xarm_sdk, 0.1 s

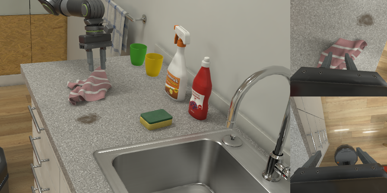R 612 114 1051, 0 0 -100, 0 -100 0, 110. L 620 539 1014, 25 3 -97, 20 -98 2, 39. Camera 1968 67 1643, -79 40 -46, 41 91 9
right.set_servo_cartesian([612.1, 114.1, 1051.1, 179.9, 0.1, 0.0])
right.set_gripper_position(850)
left.set_servo_cartesian([619.8, 539.2, 1014.4, 178.6, -14.7, 12.1])
left.set_gripper_position(301)

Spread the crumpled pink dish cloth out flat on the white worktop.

right.set_servo_cartesian([612.0, 114.2, 1051.0, 179.8, 0.2, 0.0])
left.set_servo_cartesian([646.9, 547.2, 998.2, 179.3, -20.9, 5.6])
